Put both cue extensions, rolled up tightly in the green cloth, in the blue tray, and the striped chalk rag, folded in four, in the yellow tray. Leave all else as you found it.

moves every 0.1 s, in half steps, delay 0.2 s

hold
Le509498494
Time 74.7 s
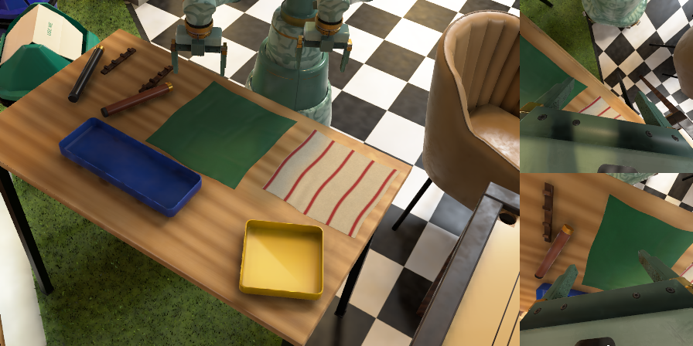C549 R479751555500600501600500499110e506714619 L560749563501600500600499499110e600708620

Le523496485
Le529492479
hold
L500498503
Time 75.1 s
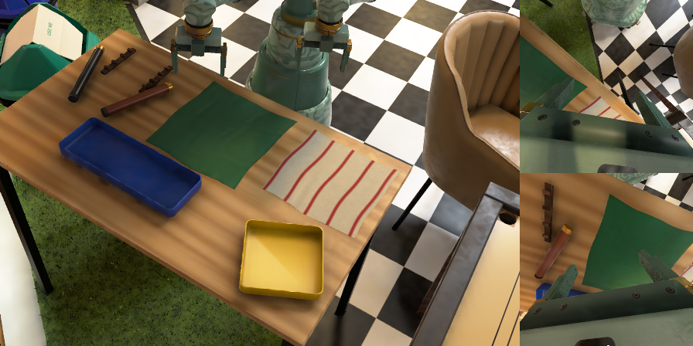C549 R479751555500600501600500499110e506714619 L560749563501600500600499499110e604707618

hold
hold
L500500500
hold
Re487504505
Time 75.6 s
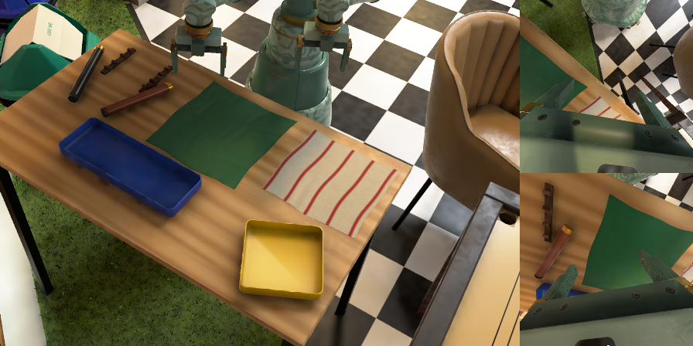C549 R479751555500600501600500499110e506713619 L560749563501600500600499499110e605707617

Re469508510
Re462510512
hold
hold
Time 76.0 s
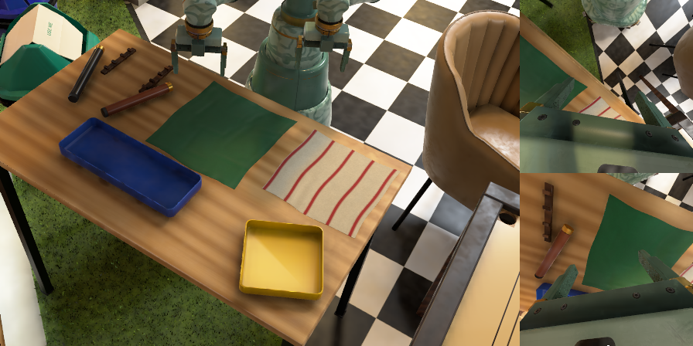C549 R479751555500600501600500498110e501715621 L560749563501600500600499499110e605707617

R502498501
hold
hold
hold
B501500497
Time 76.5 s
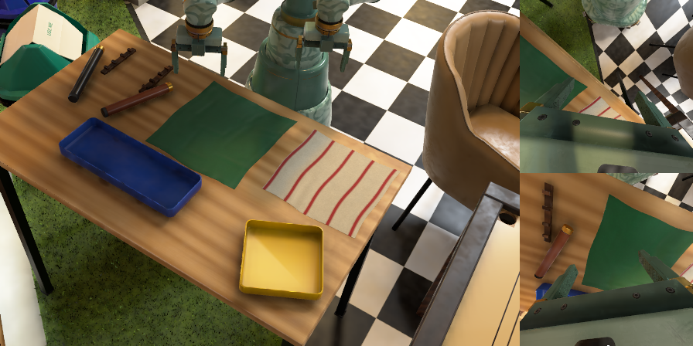C549 R479751555500600501600500499110e500715621 L560749563501600500600499499110e605707617

B504501491
B509502483
B513502474
B516503466
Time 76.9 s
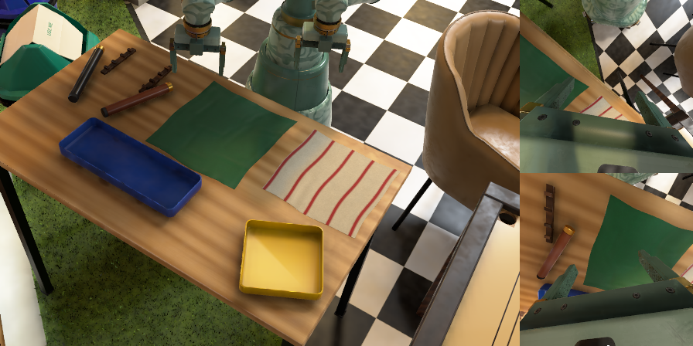C549 R477751555500600501600500496110e500715621 L558749561501600500600499496110e604707614

B520504459
B523504453
B526504447
B528504442
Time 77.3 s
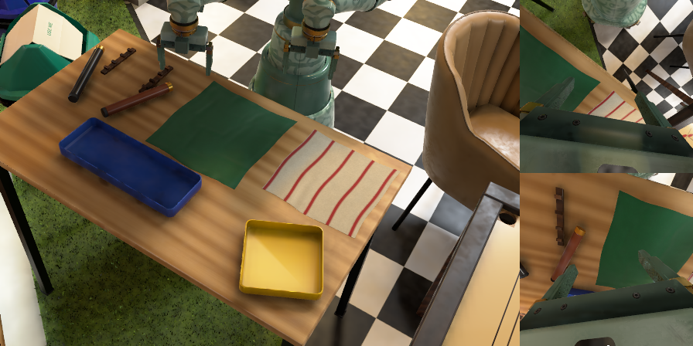C549 R467751557500600501599500484110e497715619 L548749553501600500599499485110e600707601

B530505439
B531505437
B532505435
B532505435
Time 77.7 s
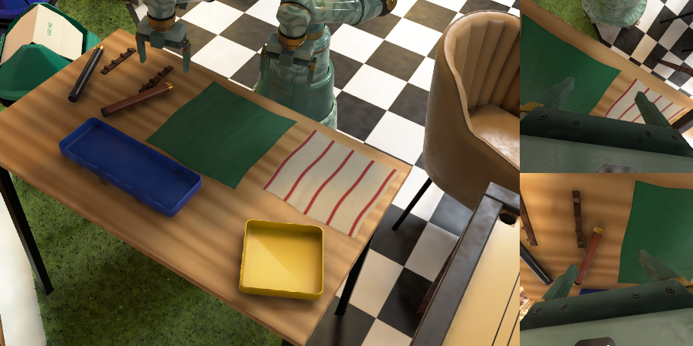C549 R452751562500600501594500467110e493715617 L531749544501600500595499468110e591707581

B532503438
B532503440
B530503443
B526503447
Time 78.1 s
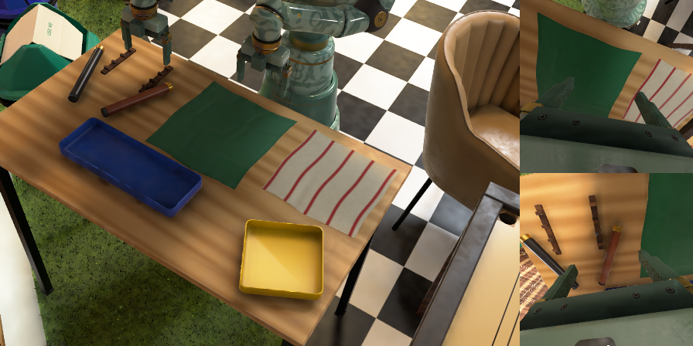C549 R441749570500600500587500450110e488715616 L515748537500600500587500451110e577706563

B523504453
B519504459
B515504466
B511503474
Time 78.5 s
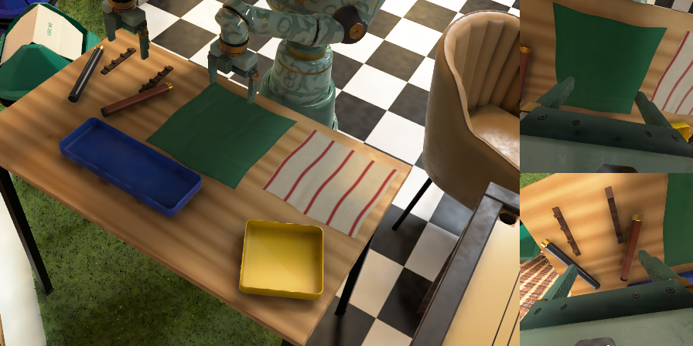C549 R428750577501600500579500438110e482714615 L498748534501600500579499439110e562705550

B507502483
L493506500 B503501492
R496508499
hold
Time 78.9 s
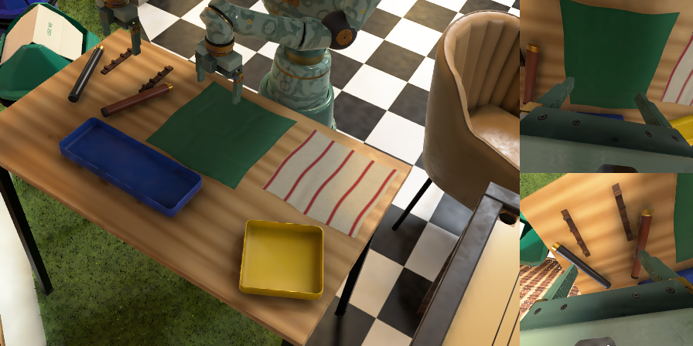C549 R425750580501600500575500434110e481714616 L492748534501600500575499434110e557705546

hold
hold
hold
R493510503502498501500
R491514513507494505500
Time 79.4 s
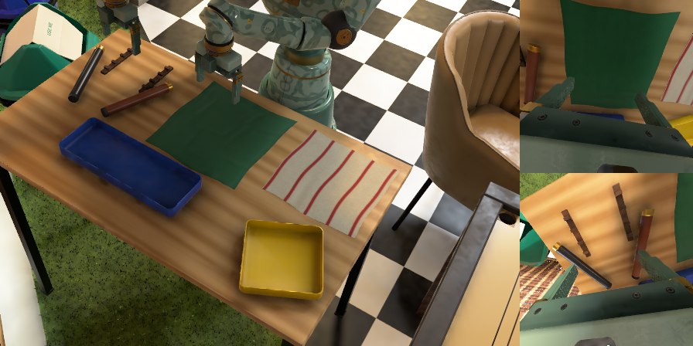C549 R425750580501600500575500434110e481714616 L492748534501600500575499434110e557705546

R485520528514488508500
R478524541522484511500
R475528553527478514500e529514525
R470530567534470517500e535514530
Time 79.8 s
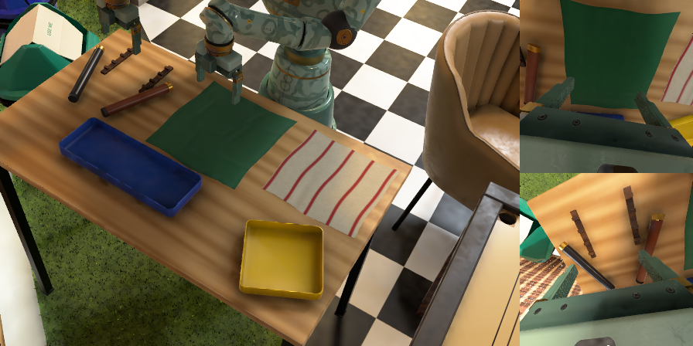C549 R423753586495599509580509440110e481715619 L492748534501600500576499434110e557705546

R466526579542462517500e536516535
R462520588551456519500e536516543
R457514592558450519500e540516548
R454504593566444517500e542514554
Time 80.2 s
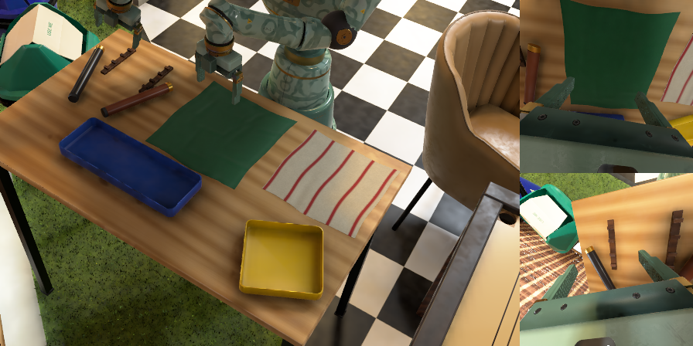C549 R417757602477591534589534470110e484718626 L492748534501600500576499434110e557705546

R452494589576436514500e546514560
R452482579584430513500e548510563
R455474561592424509500e552508569
R460466540601418506500e553504574
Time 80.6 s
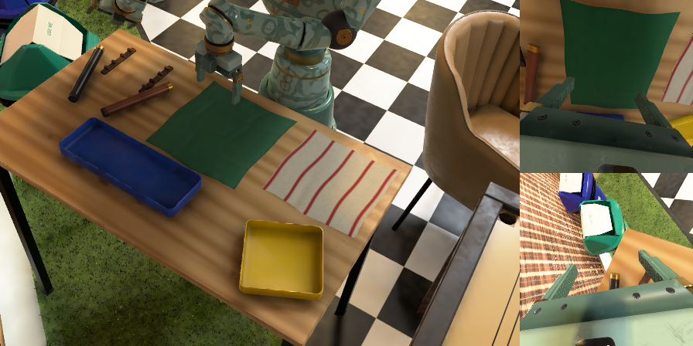C549 R408755621447562557584542533110e487720637 L492748534501600500576499434110e557705546

R470468515611416502500e554500580
R481476489615414500500e554494582
R492488470612416498500e550488585
R505502455608418500500e545482586
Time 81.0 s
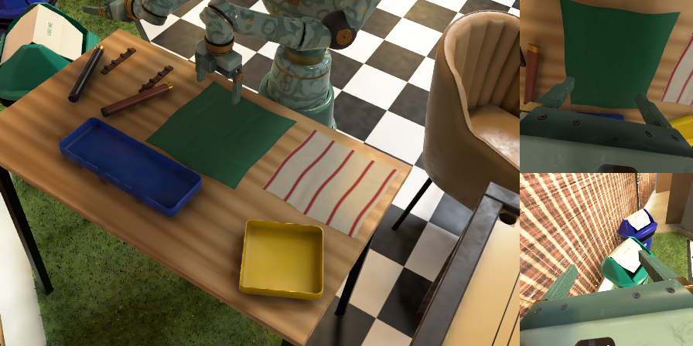C549 R402747625412519544543491590110e493719653 L492748534501600500576499434110e557705546

R512512430598418500500e541480570
R506500384569426507500e530492526
R499482345544432511500e519504487
R501474329532436510500e516510467
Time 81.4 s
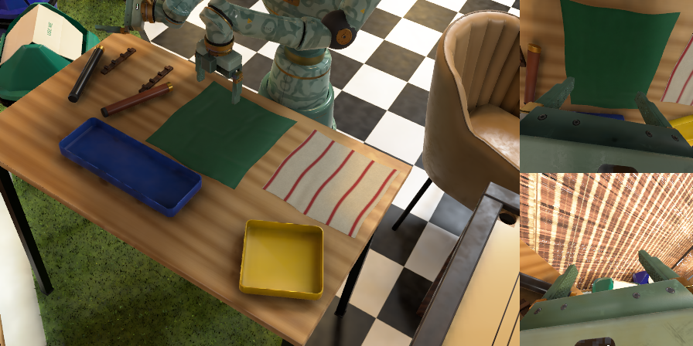C549 R404747610400503495494433574110e496717664 L492748534501600500576499434110e557705546

R514478331532436510500e517508463
R527482338535436513500e515508462
R537488347537436514500e515506462
R547496354540436513500e514506459
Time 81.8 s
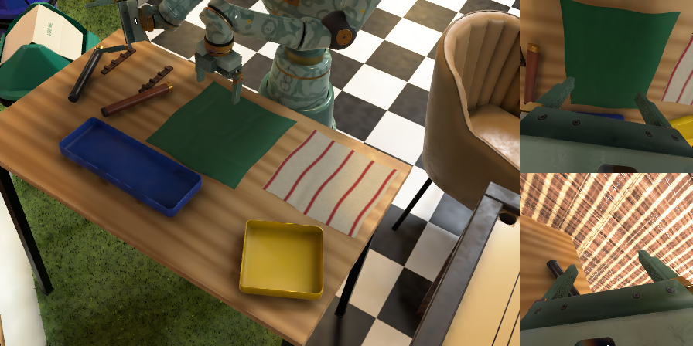C549 R407742575413502451472416546110e495719655 L492748534501600500575499434110e557705546

R553506369541438514500
R559512382543440516500e518504454
R562520399544442514500e524504448
R560526415546444515500e526502445
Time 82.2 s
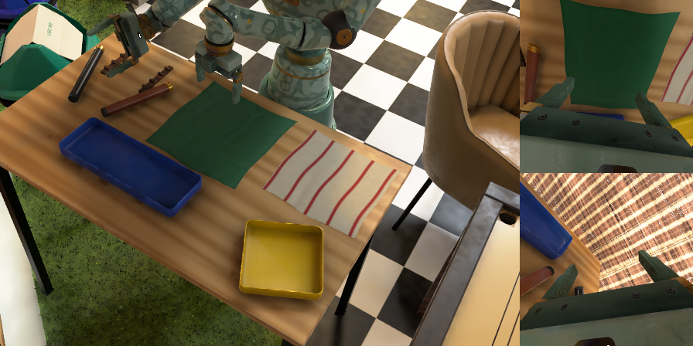C549 R419741548441514420471404505110e492720647 L492748534501600500576499434110e557705546

R558530431547446516500e525502447
R554534448548448515500e525500447
R549536466548452515500e523498450
R542534478548454515500e520496451
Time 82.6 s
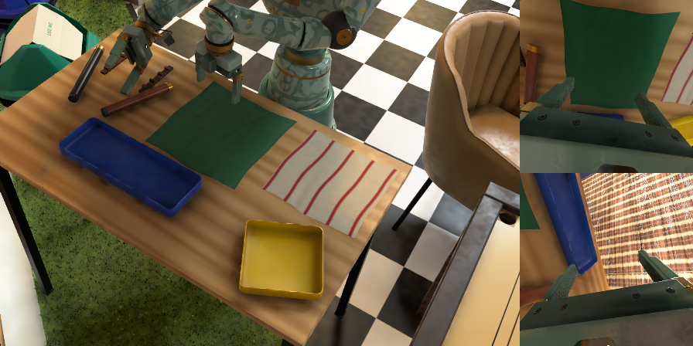C549 R432746533471538412488408464110e491720636 L492748534501600500576499434110e557705546

R535534493548458515500e519494452
R527534504548460515500e520494455
R518530515548464515500e517492458
R511524522548466515500e516492460
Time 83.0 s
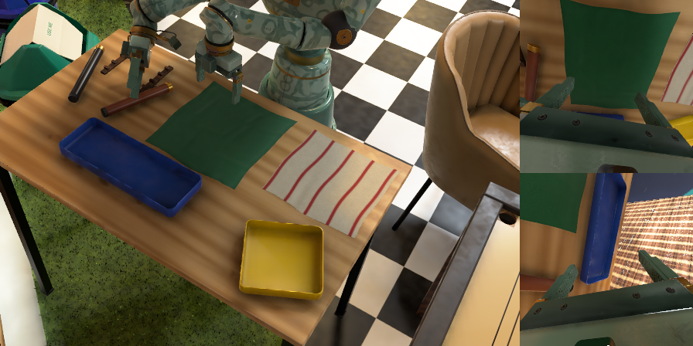C549 R440753532491565424514426435110e490719627 L492748534501600500575499434110e557705546

R505518528547468513500e516492460
R500514534544472511500e517492463
R495510538543478506500e513490468
R492508539540482502500e509490470
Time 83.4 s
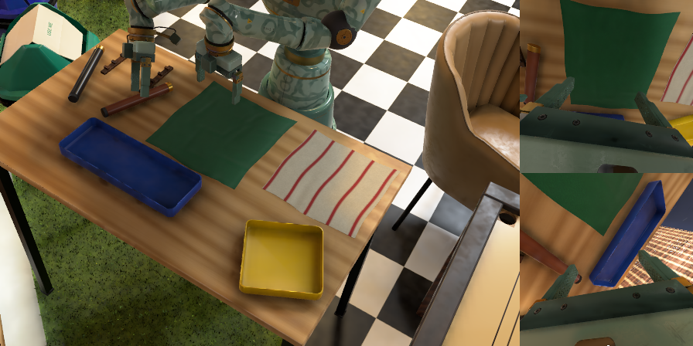C549 R443756538498586449538453420110e489717619 L492748534501600500576499434110e557705546

R491506537536484501500
R487502535533486501500
R486498534530490502500
R485496531529490501500
